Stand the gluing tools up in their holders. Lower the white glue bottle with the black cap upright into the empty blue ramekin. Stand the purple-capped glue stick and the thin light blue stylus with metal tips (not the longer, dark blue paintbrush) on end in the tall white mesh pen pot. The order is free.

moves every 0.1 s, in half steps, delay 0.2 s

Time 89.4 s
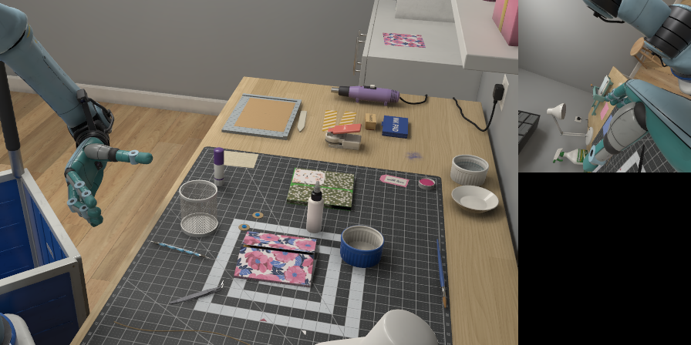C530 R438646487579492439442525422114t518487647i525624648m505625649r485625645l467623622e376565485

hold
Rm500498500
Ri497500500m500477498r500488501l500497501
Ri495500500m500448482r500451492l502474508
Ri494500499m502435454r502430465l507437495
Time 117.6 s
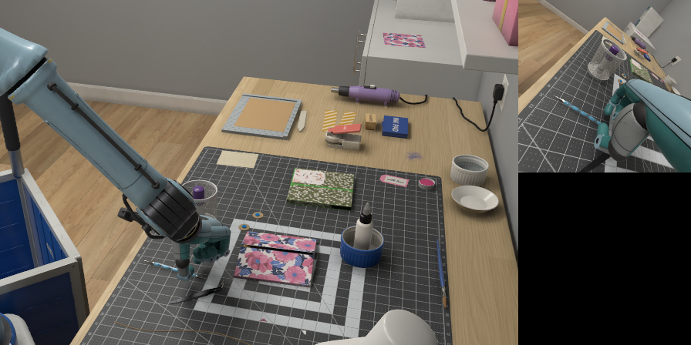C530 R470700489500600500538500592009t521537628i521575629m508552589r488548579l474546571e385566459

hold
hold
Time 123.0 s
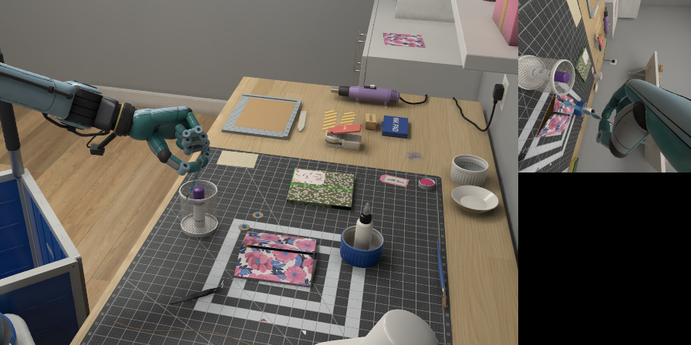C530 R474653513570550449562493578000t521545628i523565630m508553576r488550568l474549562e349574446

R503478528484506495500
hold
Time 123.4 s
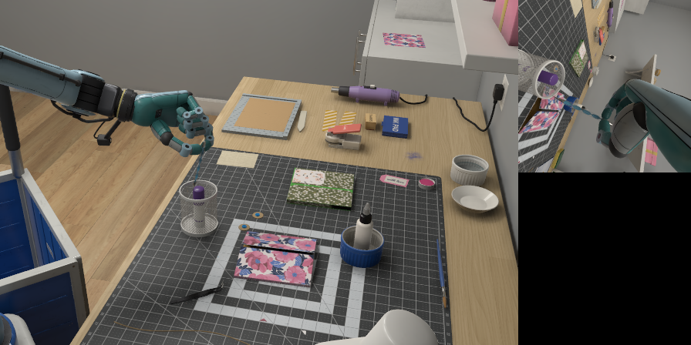C530 R475646520571537440565498576000t521545628i523565630m508553576r488550568l474549562e357572453

hold
hold
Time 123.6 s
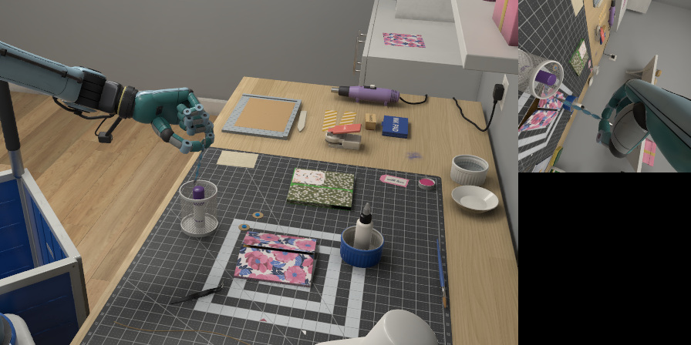C530 R475646520570536439566498575000t521545628i523565630m508553576r488550568l474549562e357572454

R496522502501500498500
R493546505504500498500
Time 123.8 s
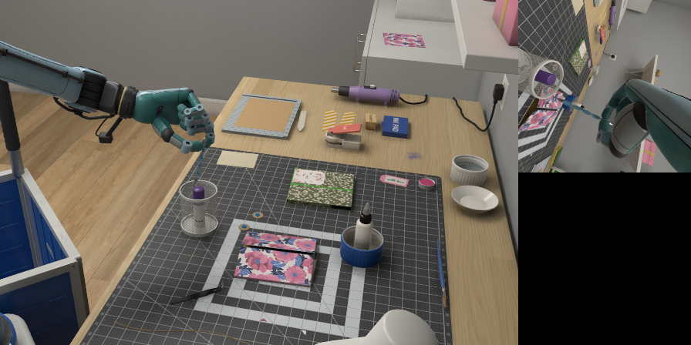C530 R475646520571536439566498575000t521545628i523565630m508553576r488550568l474549562e358572454

R490572510504500498500
R487584513
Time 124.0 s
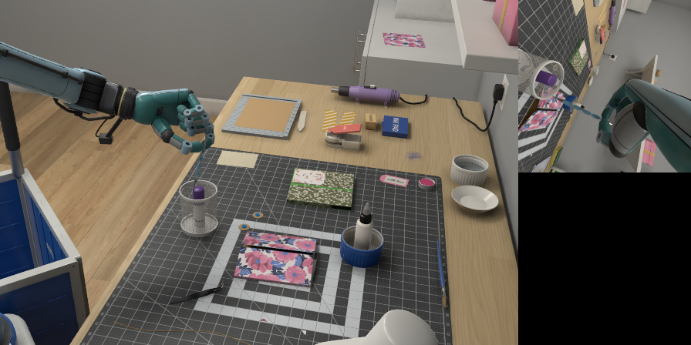C530 R474649521571536439566498575000t521545628i523565630m508553576r488550568l474549562e358572455

R483592515501500498500e528524538
R483592515
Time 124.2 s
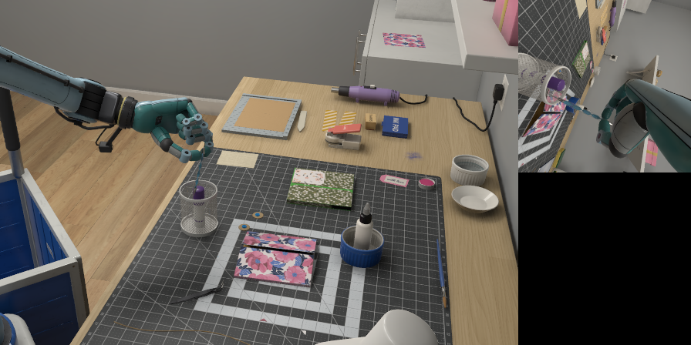C530 R474656521571537439566496575000t521545628i523565630m508553576r488550568l474549562e360573457

R484586513
R488572511
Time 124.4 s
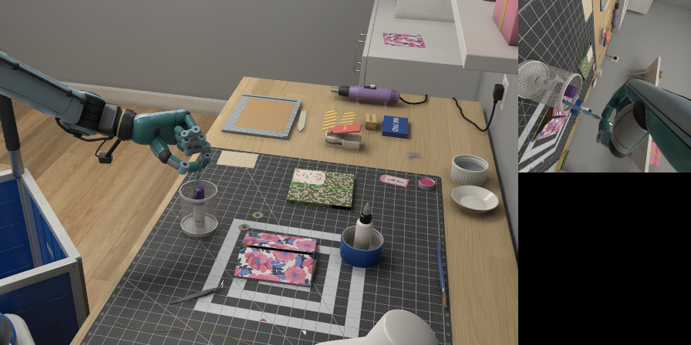C530 R472663523571536439566496575000t521545628i523565630m508553576r488550568l474549562e363576461

R491556508
R493538505
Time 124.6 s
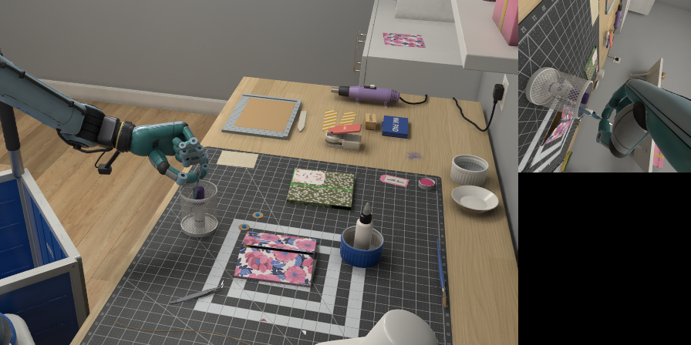C530 R471669524571536439566496575000t521545628i523565630m508553576r488550568l474549562e365577464

R496522502
R499512502
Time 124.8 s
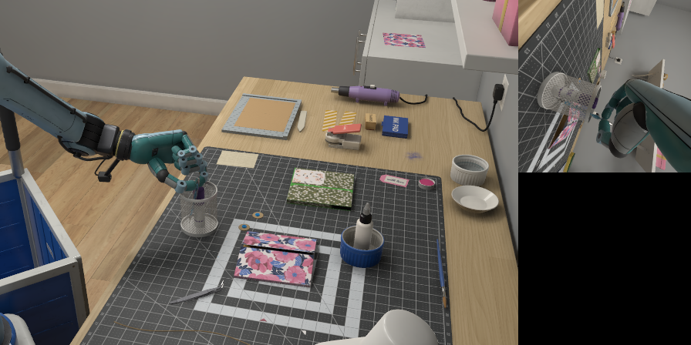C530 R471672524571536439566496575000t521545628i523565630m508553576r488550568l474549562e365578465

hold
hold
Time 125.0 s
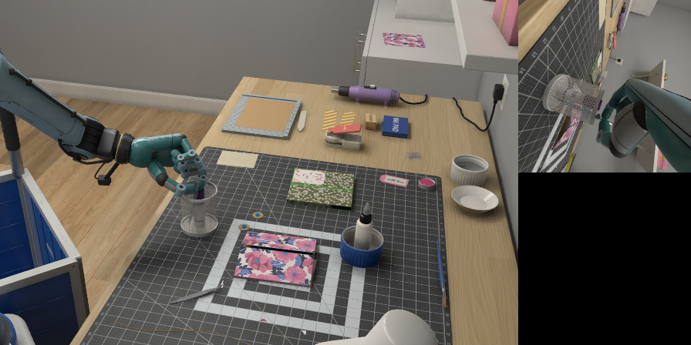C530 R470674524571536440566496575000t521545628i523565630m508553576r488550568l474549562e366578467

hold
Rt500502499i500496497
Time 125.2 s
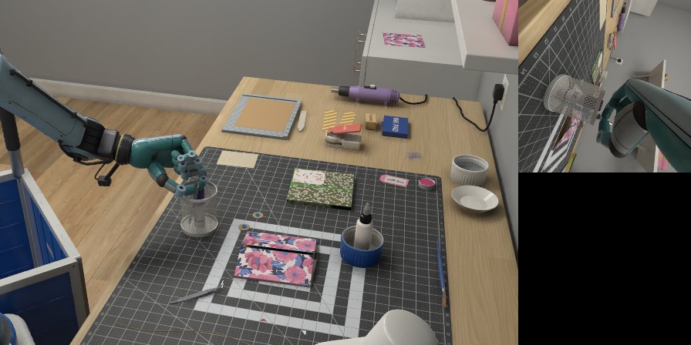C530 R470674524571536440566496575000t521545628i523565630m508553576r488550568l474549562e367578467

Rt500501500i500499499
Rt500499500i500501500
hold
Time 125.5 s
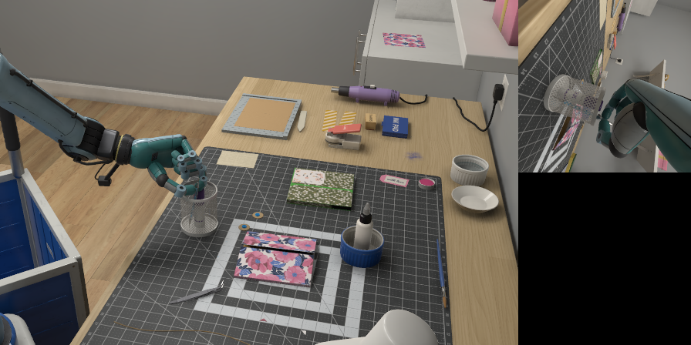C530 R470674524571536440566496575000t521544628i522565630m508553576r488550568l474549562e367578467

Rt500499500i500501500
Rt500497500i500504500m500499502r500499502l500499502
